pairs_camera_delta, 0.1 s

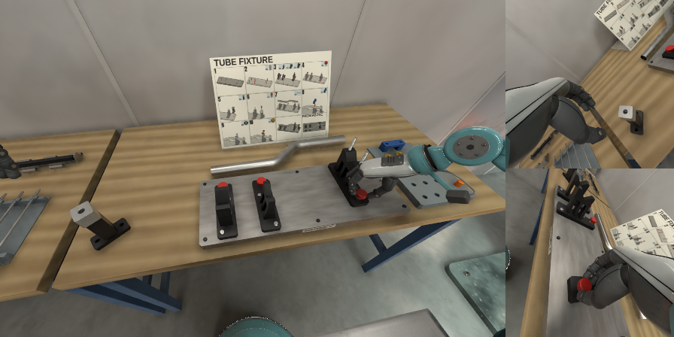R 292 63 508, 1 67 75, -89 -34 32, 23, tips 15 28 124, 22 67 125, 4 64 125. L -409 29 295, 0 66 75, 0 75 -66, 47, tips 15 -16 125, 24 -77 126, 6 -78 125. Base. Camera 1337, 0 -67 -75

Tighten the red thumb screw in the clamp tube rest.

R: position x=+0 y=-1 z=+1 rotation rx=-0.5 ry=-15.0 rz=-16.8 grip=+3 thumb thumb_x=+0 thumb_y=-2 thumb_z=+0 index index_x=+0 index_y=+2 index_z=+0 middle middle_x=+0 middle_y=+1 middle_z=+0 | L: position x=+0 y=+0 z=+1 grip=+1 thumb thumb_x=+0 thumb_y=+1 thumb_z=+0 index index_x=+0 index_y=+0 index_z=+0 middle middle_x=+0 middle_y=+0 middle_z=+0 | base forward=+0 left=+0 turn_left=+0.0
